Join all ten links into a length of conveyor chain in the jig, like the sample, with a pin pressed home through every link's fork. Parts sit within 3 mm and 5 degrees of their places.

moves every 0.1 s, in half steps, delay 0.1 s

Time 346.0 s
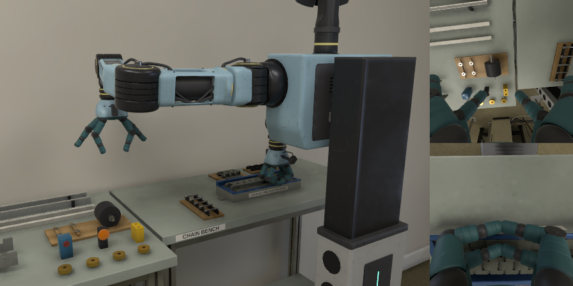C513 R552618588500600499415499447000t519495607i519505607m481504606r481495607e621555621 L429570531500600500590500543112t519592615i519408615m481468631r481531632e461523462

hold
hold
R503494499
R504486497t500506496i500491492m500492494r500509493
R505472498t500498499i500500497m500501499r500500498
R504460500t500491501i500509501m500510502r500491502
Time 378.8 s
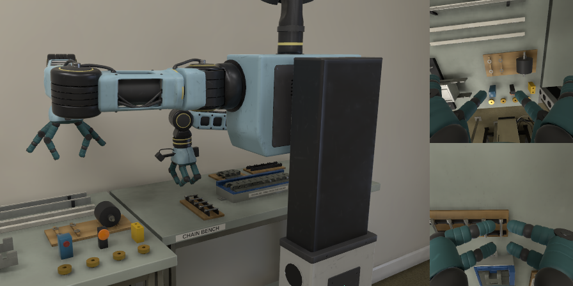C513 R476611566505600503451500587014t519485609i519515609m481515609r481485609e549558582 L403570515500600500590500543112t519592615i519408615m481468631r481531632e435523446

R503514499
R501526498
R503536499
R503542499
R505542498
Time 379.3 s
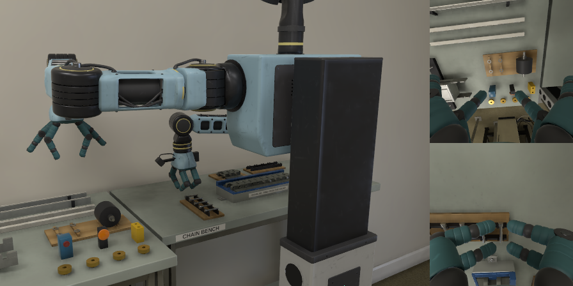C513 R476616566505600503451500587014t519485609i519515609m481515609r481485609e549560581 L403570515500600500590500543112t519592615i519408615m481468631r481531632e435523446

R503536499
R503526499
R503514499
hold
hold
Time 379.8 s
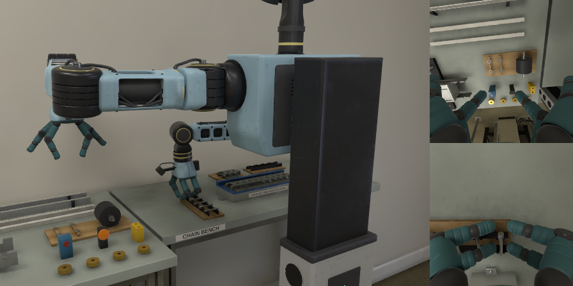C513 R476622566505600503451500587014t519485609i519515609m481515609r481485609e549562580 L403570515500600500590500543112t519592615i519408615m481468631r481531632e435523446

hold
R503502499
R501504498
R502508496
R502508496
hold
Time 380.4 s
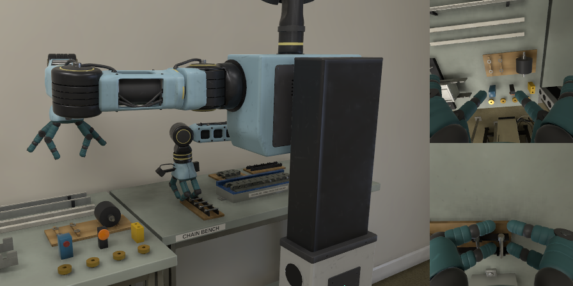C513 R476623566505600503451500587014t519485609i519515609m481515609r481485609e549562579 L403570515500600500590500543112t519592615i519408615m481468631r481531632e435523446

hold
hold
Rt500505500i500495500m500495500r500505500
hold
Rt500505500m500495500r500505500
Rt500505500i500495500m500495500r500505500
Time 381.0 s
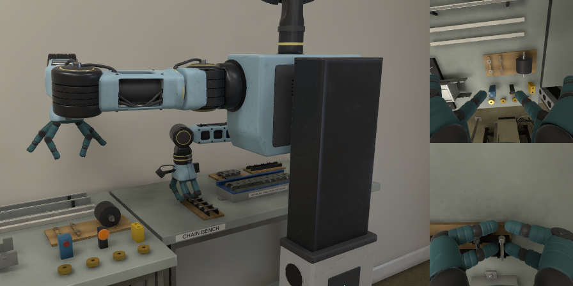C513 R476624565504600503451500587006t519489609i519511609m481511609r481489609e549562579 L403570515500600500590500543112t519592615i519408615m481468631r481531632e435523446

Rt500505500i500495500m500495500r500505500
Rt500505500i500495500m500499500r500503500
Rt500500499i500500499m500499499r500501499
Rt500500498i500499498m500497497r500503497
Rm500496497
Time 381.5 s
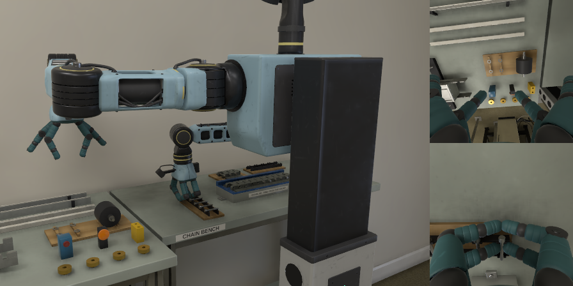C513 R476624565504600503451500587000t519493609i519508609m481510610r481491610e549562579 L403570515500600500590500543112t519592615i519408615m481468631r481531632e435523446

Rt500501499
hold
hold
R504494500
R504486500
R502474501
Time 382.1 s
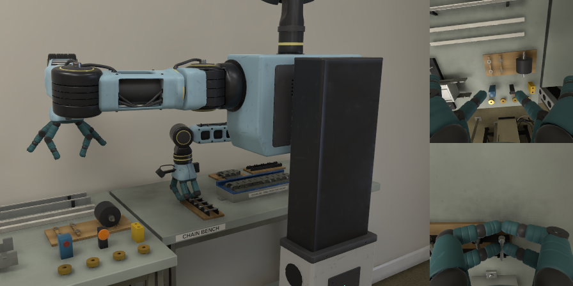C513 R476623566504600503451500587000t519494608i519507608m481509609r481492609e549562579 L403570515500600500590500543112t519592615i519408615m481468631r481531632e435523446

R503462499500498500500
R505448498500488500500
R510438499500476500500
R521434503500464500500
R536440506500456500500e522480539
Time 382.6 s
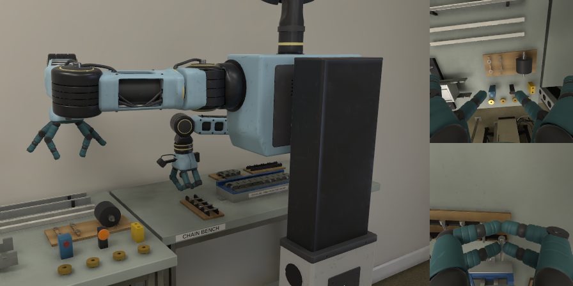C513 R477614566504600503444499583000t519494608i519507608m481509609r481492609e550560582 L403570515500600500590500543112t519592615i519408615m481468631r481531632e435523446

R555456507500452500500
R568472510498452499500
R576486512498452499500
R580492512498454499500
R580496512498452499500
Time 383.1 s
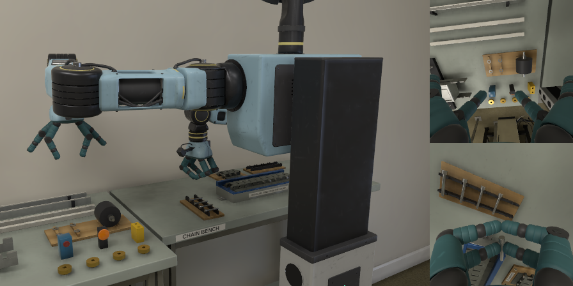C513 R487606567502600504421499562000t519494608i519507608m481509609r481492609e558559591 L404570515500600500590500543112t519592615i519408615m481468631r481531632e435523446

R579498509498452499500
R579500509499452497500
R579500509499452497500
R578502511499454497500
R578502511498454499500
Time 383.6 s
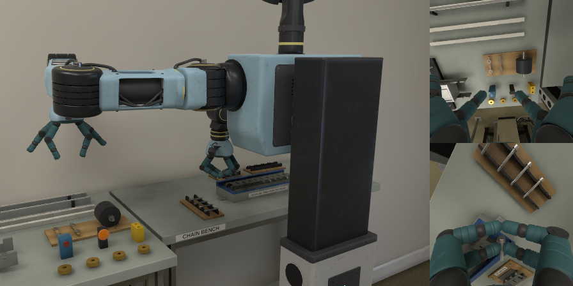C513 R505605570500600504404499527000t519494608i519507608m481509609r481492609e573559599 L403570515500600500590500543112t519592615i519408615m481468631r481531632e435523446

R578504511498452499500
R579504509498452499500
R579506509499452497500e573478521
R579508509499452497500
R578510511499452497500
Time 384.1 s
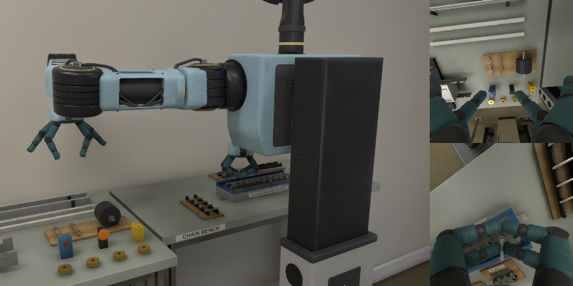C513 R522606572498600503400499492000t519494608i519507608m481509609r481492609e589556604 L404570515500600500590500543112t519592615i519408615m481468631r481531632e435523446

R577510513498452499500
R577514513498454499500
R576518512498454499500
R570526513499458497500
R560534515499464497500
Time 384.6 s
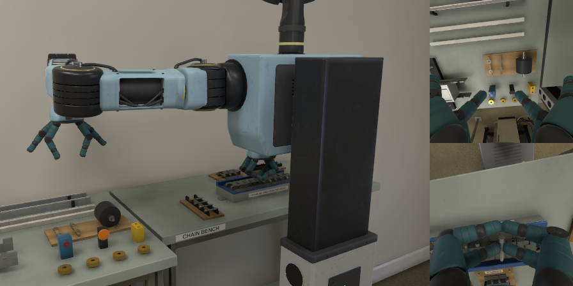C513 R538609575498600502409499458000t519494608i519507608m481509609r481492609e607551606 L404570515500600500590500543112t519592615i519408615m481468631r481531632e435523446

R541540513
R523542512
R509534509500498500500
R502522505
R501510503
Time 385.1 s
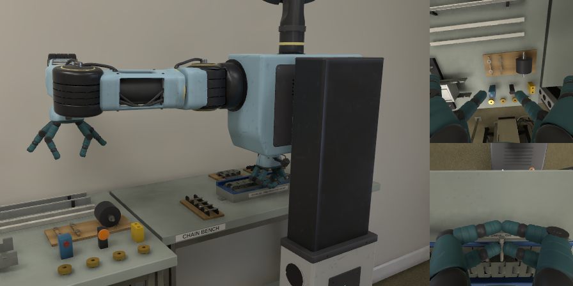C513 R544617578499600501415499447000t519494608i519507608m481509609r481492609e616550604 L404570515500600500590500543112t519592615i519408615m481468631r481531632e435523446

hold
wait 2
R501500498
R500500500496500498500
R499502502496502495500
R499502502496502495500
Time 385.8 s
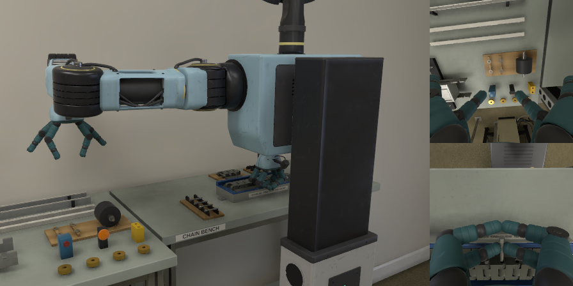C513 R544618578499600501415499447000t519494608i519507608m481509609r481492609e615551604 L404570515500600500590500543112t519592615i519408615m481468631r481531632e435523446

R498502504497502496500
R498500504
R499500506498500499500
R498500508
R498500508
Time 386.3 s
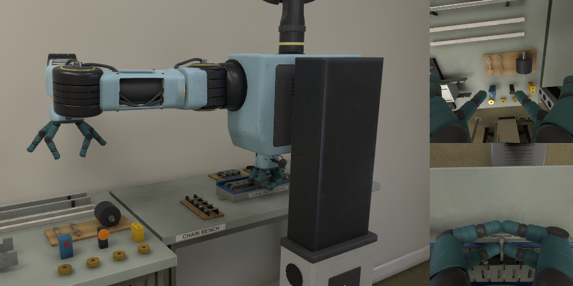C513 R543618578501600498415500448000t519494608i519507608m481509609r481492609e614551604 L404570515500600500590500543112t519592615i519408615m481468631r481531632e435523446

R496500507
R496500507
R496500507
R499500506
R499500506
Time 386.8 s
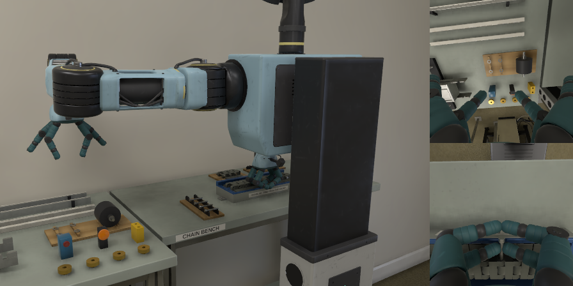C513 R542618580502600498415500447000t519494608i519507608m481509609r481492609e613551604 L403570515500600500590500543112t519592615i519408615m481468631r481531632e435523446

R499500506
R499500506
R500500504
R501500503
hold
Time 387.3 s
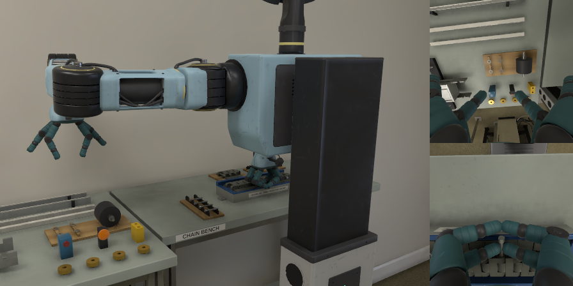C513 R541618582501600498415500448000t519494608i519507608m481509609r481492609e613551605 L404570515500600500590500543112t519592615i519408615m481468631r481531632e435523446

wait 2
Rt500499500i500501500m500499499r500501499
Rt500495501i500504501m500502500r500497500
Rt500493501i500506501m500505500r500495500
Rt500494501i500506501m500505500r500495500
Rm500505500r500496500
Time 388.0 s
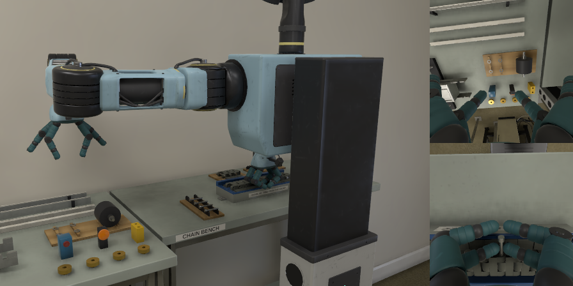C513 R541618582501600498415500448004t519490609i519510609m481510609r481489609e613551605 L404570515500600500590500543112t519592615i519408615m481468631r481531632e435523446

Rm500504500
hold
Rm500502501
Rm500500501
hold
Rm500499501
hold
R505500496
R508500490502500501500
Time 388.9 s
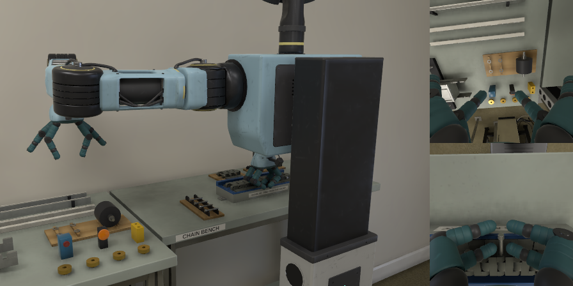C513 R541618582501600498415500447012t519486609i519514609m481514609r481486609e613551605 L403570515500600500590500543112t519592615i519408615m481468631r481531632e435523446

R511500483501500503500
R515500476
R520500472501500503500
R521500470
R518500476504500502500
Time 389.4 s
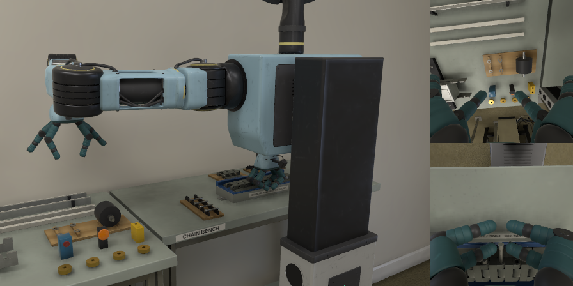C513 R544618578500600499415499447012t519486609i519514609m481514609r481486609e614551604 L404570515500600500590500543112t519592615i519408615m481468631r481531632e435523446

R512500482
R508498489
hold
hold
hold
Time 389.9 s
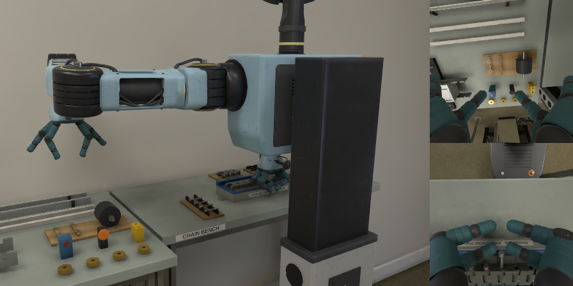C513 R546618575499600500415500447012t519486609i519514609m481514610r481486609e616552603 L403570515500600500590500543112t519592615i519408615m481468631r481531632e435523446

Rt500505500i500495500m500495500r500504501
R502502501
R502504501t500505500i500495500m500494499r500505500
R500504504t500505500i500495500m500494500r500505500
R499502506t500505500i500495500m500495500r500505500
R498500508i500495500m500496500r500505500
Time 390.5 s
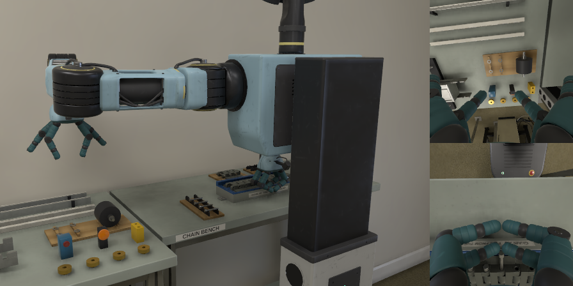C513 R545619575499600500415500447000t519493609i519508609m481507609r481491609e616552603 L404570515500600500590500543112t519592615i519408615m481468631r481531632e435523446

R498498508t500502498i500497498m500498498r500502498
R496496507t500505496i500492494m500493494r500507494
R496496507t500508493i500487490m500488490r500512490
R495498509t500510492i500485487m500485487r500515487
R496498511r500514488
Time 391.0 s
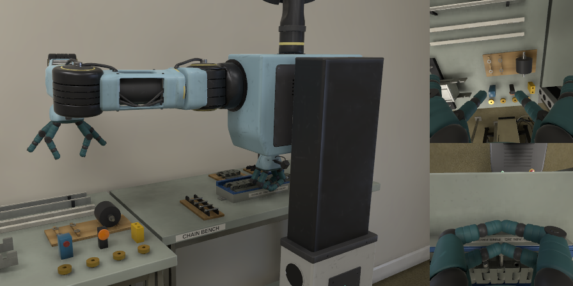C513 R544618577499600500415500447000t519495608i519506609m481505608r481494608e615552603 L404570515500600500590500543112t519592615i519408615m481468631r481531632e435523446

R495500513m500486488
R494500515
R494500515
R492500514
R491500516
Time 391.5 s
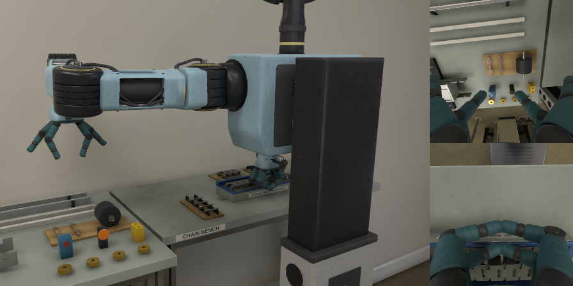C513 R543618579500600500415500447000t519496608i519505609m481504608r481494608e615551604 L404570515500600500590500543112t519592615i519408615m481468631r481531632e435523446

R491500520
R490500522
R491500520
R491500516
R492500514
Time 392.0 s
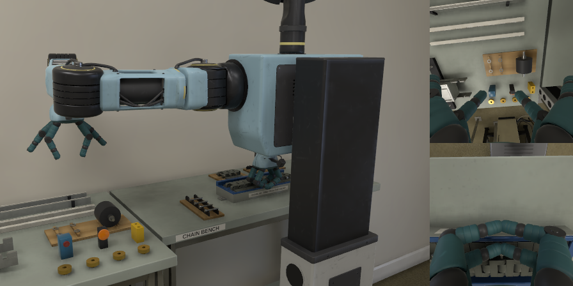C513 R542618581499600500415500447000t519496608i519505609m481504608r481494608e614551604 L404570515500600500590500543112t519592615i519408615m481468631r481531632e435523446

R495502513
R495502513
R495500513
R493500512
R494500511
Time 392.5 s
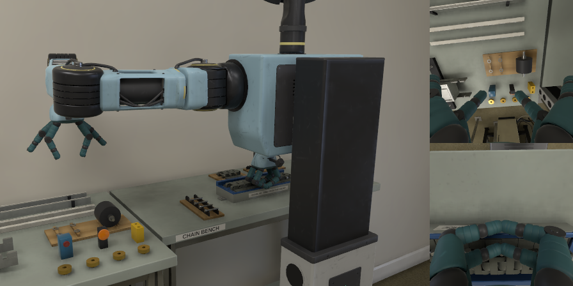C513 R541618582499600500415500447000t519496608i519505609m481504608r481494608e613551604 L404569514500600500590500543112t519592615i519408615m481468631r481531632e435523446

R493500512
hold
R494500515
hold
R495502513
R497502510
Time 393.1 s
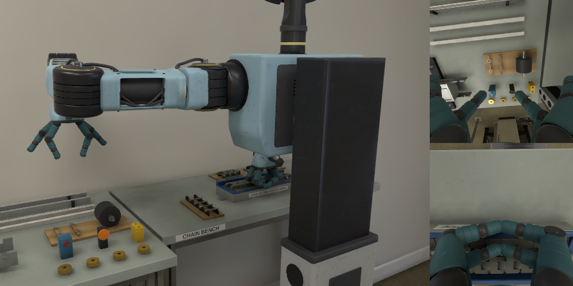C513 R541618582499600501415500447000t519496608i519505609m481504608r481494608e613551604 L404569514500600500590500543112t519592615i519408615m481468631r481531632e435523446

R499502506
R502502501e498494504
R504502497
R506500494
R508496490
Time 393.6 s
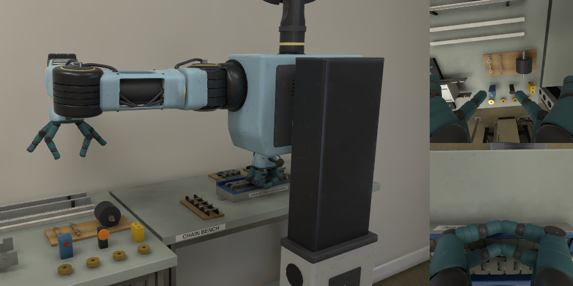C513 R541619582499600501415500447000t519496608i519505609m481504608r481494608e613551605 L403570515500600500590500543112t519592615i519408615m481468631r481531632e435523446

R508494489
R510494485
R510496485
hold
hold
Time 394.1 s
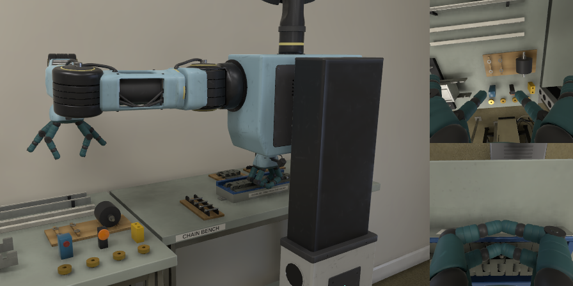C513 R542618580499600500415499447000t519496608i519505609m481504608r481494608e614550605 L404570515500600500590500543112t519592615i519408615m481468631r481531632e435523446

hold
R503498499
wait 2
R503496499t500505495i500490491m500491492r500509492
R504492497t500497499i500500497m500501498r500500498
R502480496t500491501i500508500m500509501r500492501
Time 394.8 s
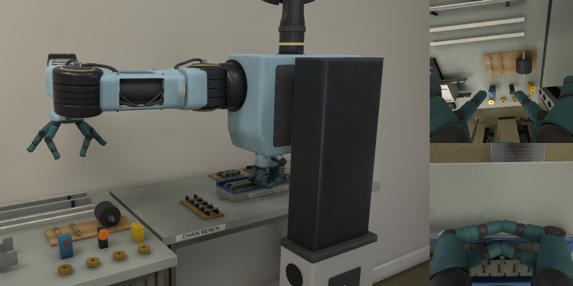C513 R543617579499600500415500447000t519496608i519505609m481504608r481494608e614550604 L404570515500600500590500543112t519592615i519408615m481468631r481531632e435523446

R501470494t500491501i500510501m500510501r500491501
R490464490500512500500t500493501
R475464484500524500500
R459468480500536500500
R448474478502542501500
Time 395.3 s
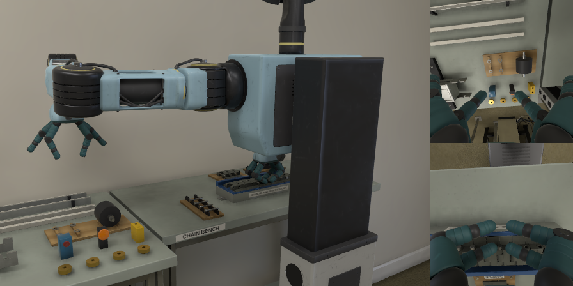C513 R542612578499600500413500450012t519486609i519514609m481514609r481486609e612550605 L404570515500600500590500543112t519592615i519408615m481468631r481531632e435523446

R444482478502546501500
R442488477502546501500
R442492477502546501500
R442492477502544501500
R443494480501544503500
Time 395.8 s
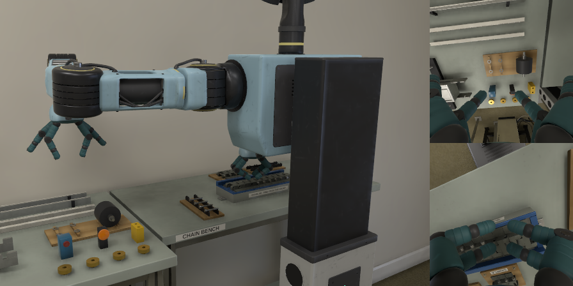C513 R529608573500600501401500483014t519485609i519515609m481515609r481485609e598554606 L403570515500600500590500543112t519592615i519408615m481468631r481531632e435523446

R443494480501544503500
R443496480502546501500
R441496479502546501500
R441498479502544501500
R443498480502544501500e438508480
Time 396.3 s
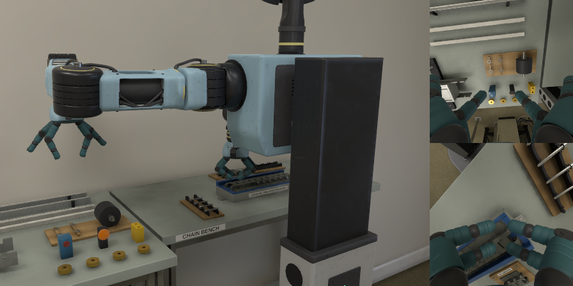C513 R516607569501600502402501517014t519485609i519515609m481515609r481485609e583559602 L403570515500600500590500543112t519592615i519408615m481468631r481531632e435523446

R443500480502544501500
R443500480502546501500
R440500481502544501500 L503498499
R440502481502544501500
R440504481504544502500
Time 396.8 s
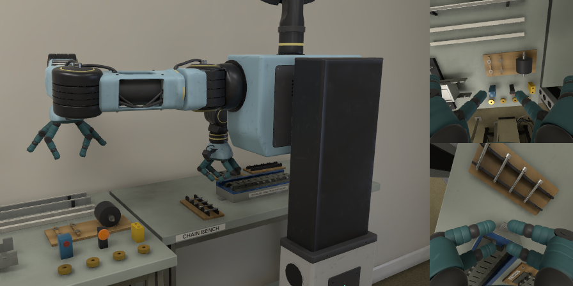C513 R502607565502600503413501549014t519485609i519515609m481515609r481485609e569561597 L403570515500600500590500543112t519592615i519408615m481468631r481531632e435524446

R443506480504546502500
R443508480502546501500
R444510481501544503500
R446518482501544503500
R452526483502542501500
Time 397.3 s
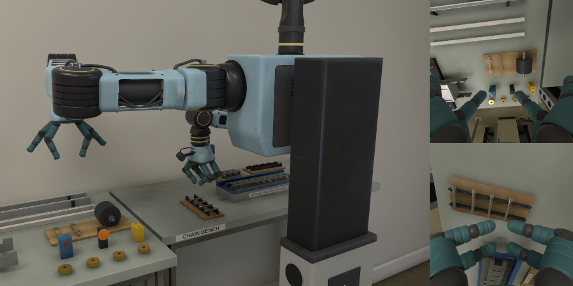C513 R489608561504600503434501575014t519485609i519515609m481515609r481485609e557562588 L403570515500600500590500543112t519592615i519408615m481468631r481531632e435524446

R464540487502532501500
R477548492
R489550496
R498546499
R501534498
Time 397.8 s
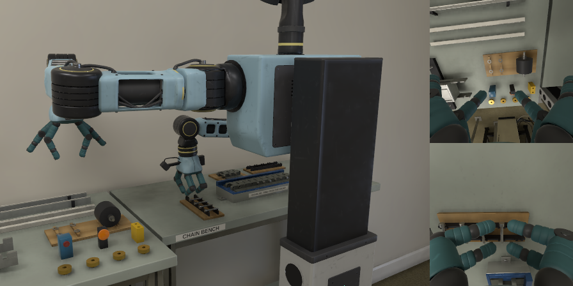C513 R481617558505600503451500587014t519485609i519515609m481515609r481485609e551564581 L403570515500600500590500543112t519592615i519408615m481468631r481531632e435524446

R503522499
hold
hold
R503500499
hold
hold
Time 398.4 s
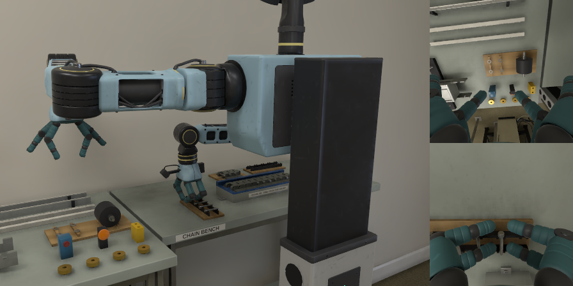C513 R481622558504600503451500587014t519485609i519515609m481515609r481485609e552565580 L403570515500600500590500543112t519592615i519408615m481468631r481531632e435524446

R503502499
R501506498
R501510498
R501510498
hold
hold
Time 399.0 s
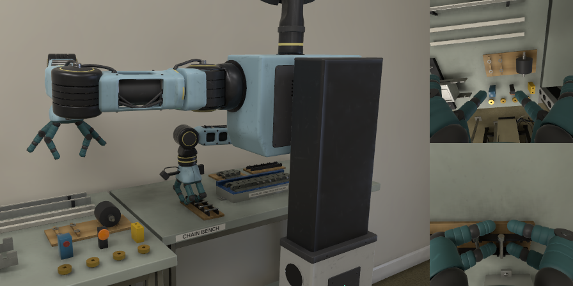C513 R480623558504600503451500587014t519485609i519515609m481515609r481485609e552565579 L403570515500600500590500543112t519592615i519408615m481468631r481531632e435524446

hold
R503500499
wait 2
Rt500505500i500495500m500495500r500505500
hold
Rt500505500i500495500m500495500r500505500
Rt500505500i500495500m500495500r500505500
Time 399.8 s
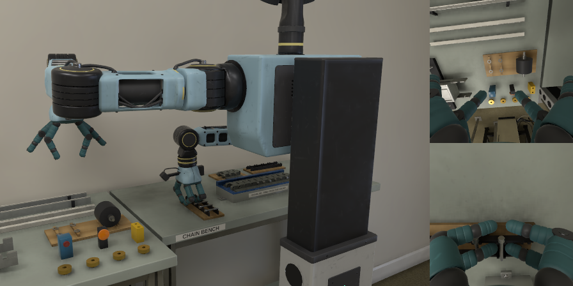C513 R480624558504600503451500587010t519487609i519514609m481513609r481487609e552566579 L403570515500600500590500543112t519592615i519408615m481468631r481531632e435524446

Rt500505500i500495500m500495500r500505500
Rt500505500i500495500m500499500r500503500
Rt500500499i500499499m500499499r500501499
Rt500500498i500498497m500497497r500503497
hold
hold
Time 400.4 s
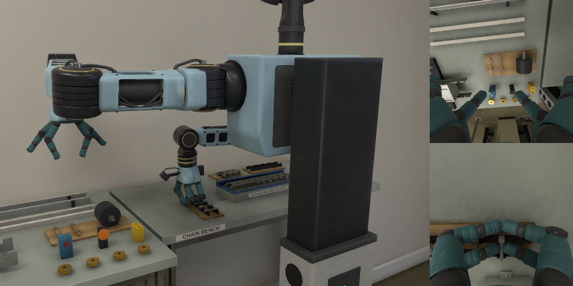C513 R480624558504600503451500587000t519493609i519507609m481509610r481491610e552566579 L403570515500600500590500543112t519592615i519408615m481468631r481531632e435524446

Ri500499499
hold
R503496499
R503492499
R503484499
R503472499e495486509
R504458500500494500500
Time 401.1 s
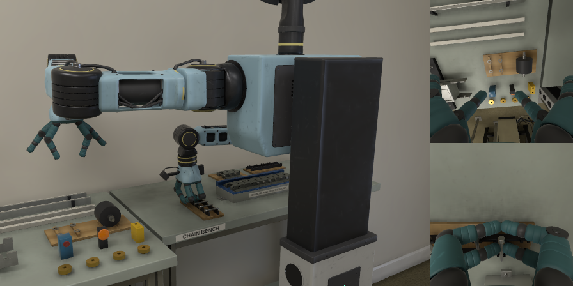C513 R480623558504600503451500587000t519493608i519507608m481509609r481492609e552565579 L403570515500600500590500543112t519592615i519408615m481468631r481531632e435524446

R506446501500482500500
R511440501500468500500
R519438503500460500500
R533446507500454500500
R547458510498454499500
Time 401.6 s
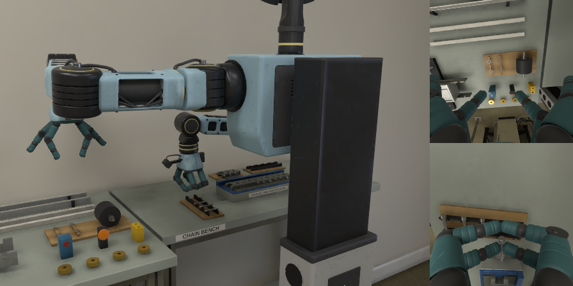C513 R482612558503600504438499579000t519493608i519507608m481509609r481492609e552561583 L403570515500600500590500543112t519592615i519408615m481468631r481531632e435523446

R559474514498452499500
R565486515498454499500
R569492515500452500500
R570496513498454499500
R571500516499452497500
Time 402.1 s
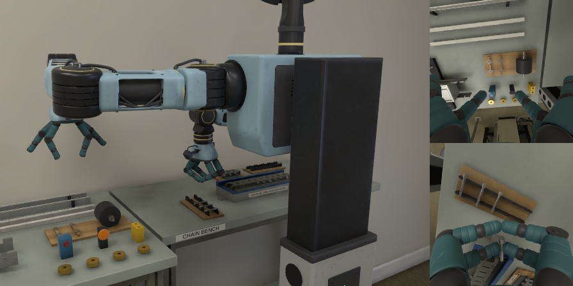C513 R491606561501600504417499556000t519493608i519507608m481509609r481492609e561561592 L403570515500600500590500543112t519592615i519408615m481468631r481531632e435523446

R571502516499454497500
R573502517499452497500e560486535
R574502515498454499500
R572502514498452499500
R571504516498454499500
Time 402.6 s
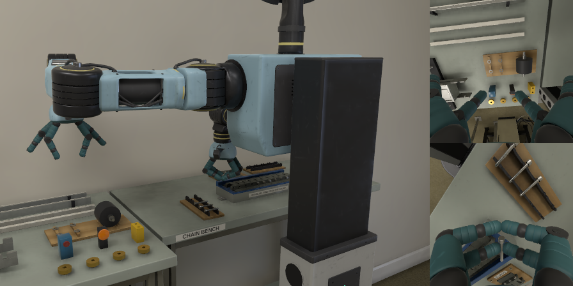C513 R508606565500600504402499520000t519493608i519507608m481509609r481492609e574559600 L403570515500600500590500543112t519592615i519408615m481468631r481531632e435523446

R569504515498452499500
R571506516499454497500
R569508515499454497500
R570508518501454498500
R568512517500452500500
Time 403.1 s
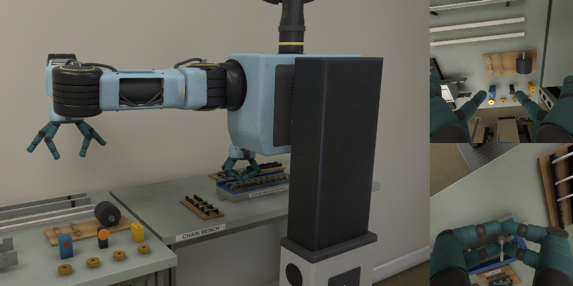C513 R522607568499600503401499485000t519493608i519507608m481509609r481492609e589556605 L403570515500600500590500543112t519592615i519408615m481468631r481531632e435523446

R568516517498452499500
R562522516498456499500
R555532516499462497500
R541538518501472498500
R524542515
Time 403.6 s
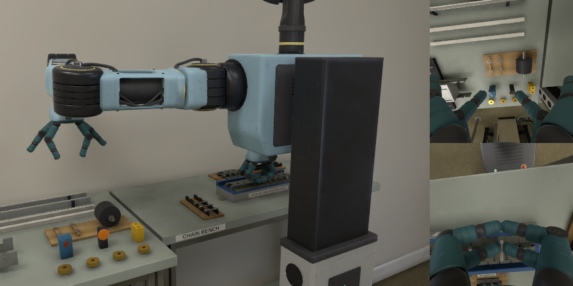C513 R536611572498600502412499453000t519493608i519507608m481509609r481492609e605552606 L403570515500600500590500543112t519592615i519408615m481468631r481531632e435523446

R509536512500494500500
R503526506
R501514503
hold
R503502499
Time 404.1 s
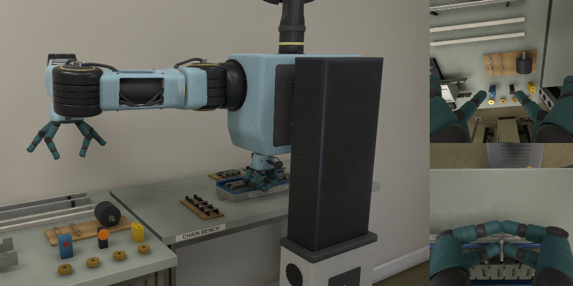C513 R538618574498600502415500447000t519493608i519507608m481509609r481492609e608553605 L403570515500600500590500543112t519592615i519408615m481468631r481531632e435523446

hold
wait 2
R502500501496500498500
R500500504494500494500
R499498506492500493500
R498498508
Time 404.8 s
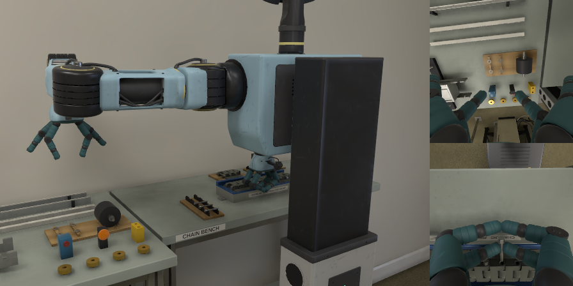C513 R538619574500600500415500447000t519493608i519507608m481509609r481492609e608553605 L403570515500600500590500543112t519592615i519408615m481468631r481531632e435523446

R498500508
R498500508
R498500508
R498500508
R498500508
